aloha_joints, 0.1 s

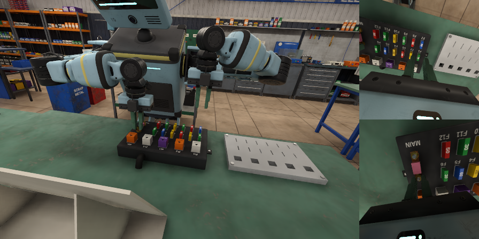R joints 117 4 -85 100 -91 96 -88, 402 63 72, 0 0 -100, -7 100 0, 13. L joints 126 68 -72 132 -71 106 -113, 360 291 171, 0 0 -100, 0 100 0, 21. Torso joints 378. Base. Camera 905 290 371, -89 -12 -44, -16 98 6
[2.200, 1.184, -1.263, 2.299, -1.245, 1.849, -1.976, 0.19, 2.049, 0.064, -1.476, 1.741, -1.588, 1.669, -1.537, 0.11, 0.378, 0.000, 0.000, 0.000]

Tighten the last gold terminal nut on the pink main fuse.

[2.200, 1.184, -1.263, 2.300, -1.245, 1.849, -1.975, 0.18, 2.047, 0.067, -1.474, 1.744, -1.589, 1.673, -1.266, 0.09, 0.378, 0.000, 0.000, 0.000]
